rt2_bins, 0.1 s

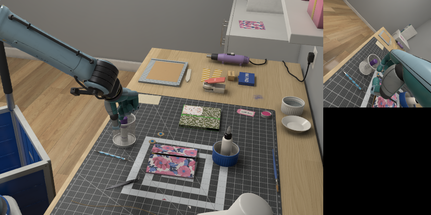R 300 473 131, 7 11 -99, -74 67 2, 11, tips 20 35 128, 21 76 130, 8 52 88, -12 48 78, -25 46 71. Camera 1239 8 814, -72 47 -51, 54 84 3

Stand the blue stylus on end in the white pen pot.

0 132 126 125 126 129 123 230 128 130 128 128 128 128 128 128 128 128 128 128 128 128 128
